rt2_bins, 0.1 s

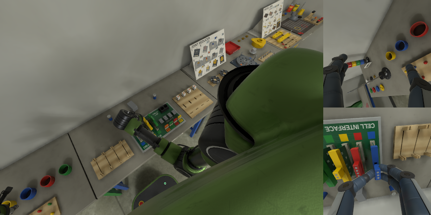R 471 -126 130, 16 12 -98, -3 99 12, 5, tips 0 -11 144, 12 12 146, -12 12 146. L 473 511 248, 63 47 -62, -50 -37 -78, 126, tips 0 75 145, 12 -74 147, -12 -74 147. Base. Head -37 57. Camera 88 -41 927, 43 -33 -84, -60 -80 0

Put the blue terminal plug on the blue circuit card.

0 128 128 126 128 128 128 255 128 128 128 128 128 128 128 128 128 128 128 128 128 128 128 0 128 128 128 128 128 128 128 128 128 128 128 128 128 128
